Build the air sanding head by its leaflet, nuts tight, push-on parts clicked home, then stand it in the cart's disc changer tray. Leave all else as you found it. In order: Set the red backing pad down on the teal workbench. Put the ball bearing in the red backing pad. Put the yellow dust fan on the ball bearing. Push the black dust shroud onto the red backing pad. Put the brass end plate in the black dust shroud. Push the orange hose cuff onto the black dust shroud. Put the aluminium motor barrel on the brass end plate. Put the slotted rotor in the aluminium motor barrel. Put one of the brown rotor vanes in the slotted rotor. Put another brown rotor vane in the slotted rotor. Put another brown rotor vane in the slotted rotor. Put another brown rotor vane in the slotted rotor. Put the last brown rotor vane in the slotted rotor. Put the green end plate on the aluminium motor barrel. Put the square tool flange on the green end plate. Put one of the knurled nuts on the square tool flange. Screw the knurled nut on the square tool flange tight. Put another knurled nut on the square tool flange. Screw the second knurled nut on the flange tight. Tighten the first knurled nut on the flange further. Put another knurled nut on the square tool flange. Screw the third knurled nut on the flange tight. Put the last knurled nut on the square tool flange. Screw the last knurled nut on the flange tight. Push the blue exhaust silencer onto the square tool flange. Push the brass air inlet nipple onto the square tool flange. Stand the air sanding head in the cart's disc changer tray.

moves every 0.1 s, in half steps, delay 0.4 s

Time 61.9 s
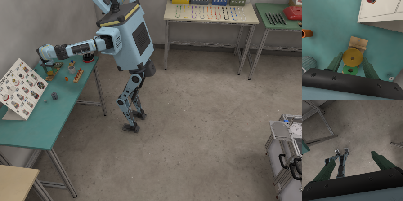C544 R397780807500600500533500594110e458692841 L280807662499600500400499507059e338729617

L571468570501486498500
L571468570501486498500
L573470569500486500500e491478527
L572470568500486500500e491476532
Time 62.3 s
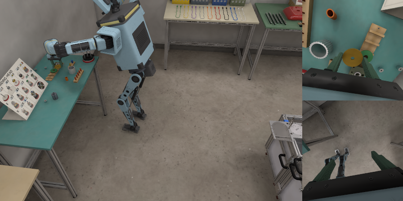C544 R397780808500600500533500594110e458692841 L295800677500600499400500497059e338723618

L573470569501486498500
L572470571501486498500
L572474571500486500500
L572476571500486500500
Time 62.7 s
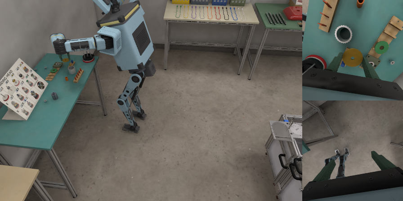C544 R397780808500600500533500594110e458692841 L310794692500600499401499486059e336719623

L574482572500486500500
L575490570500486500500e496488567
L570496567500488500500e500490569
L562500561501488498500e501496563
